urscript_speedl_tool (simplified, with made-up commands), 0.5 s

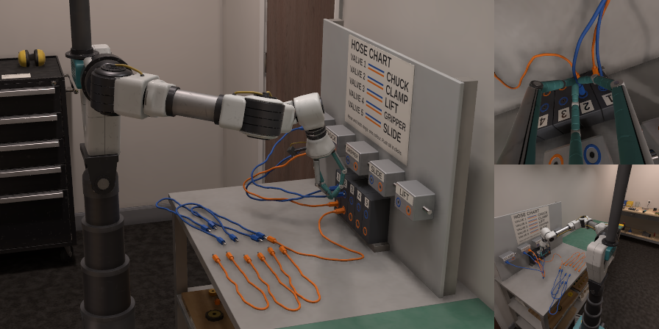R 257 916 2244, 27 95 14, 51 -26 82, 3, tips 0 -8 200, 10 3 197, -5 -1 197. Base. Camera 1025, 0 34 94, 100 -1 0

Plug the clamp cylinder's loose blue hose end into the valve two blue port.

speedl(in_tool([0.003, -0.004, 0.003, -0.21, -0.16, -0.09]), a=5)
rq_move(218)
set_thumb([0.000, -0.038, 0.004])
set_index([0.040, 0.027, 0.018])
set_middle([-0.036, 0.023, 0.008])
set_base([0.000, 0.000, 0.000])
